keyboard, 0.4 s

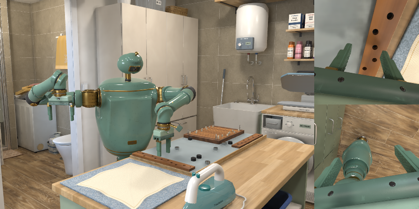R -507 285 1478, 0 100 0, -99 0 14, 110. L 31 441 1379, -1 100 2, -65 1 -76, 60. Base. Camera 497, 0 14 99, 100 0 0

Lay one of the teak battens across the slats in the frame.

L> a9 f7 s14
